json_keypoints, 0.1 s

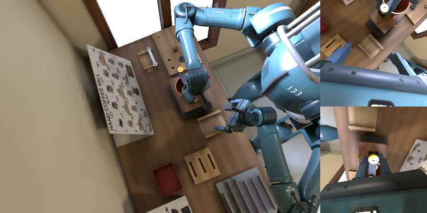R 392 -107 198, 0 0 -100, 94 33 0, 26. L 317 17 238, 28 -41 -87, -82 -58 0, 110. Base. Camera 576 215 1241, -3 -31 -95, -93 37 -9
{"right": {"points": [392.6, -106.4, 317.5, 370.5, -114.4, 197.6, 414.1, -99.0, 197.4]}, "left": {"points": [283.1, 66.2, 341.7, 264.1, -20.2, 237.8, 370.3, 54.8, 237.4]}, "base": [0.0, 0.0, 0.000]}

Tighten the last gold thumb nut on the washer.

{"right": {"points": [392.6, -106.4, 317.5, 371.8, -113.9, 197.6, 412.8, -99.4, 197.5]}, "base": [0.0, -0.2, 0.000]}
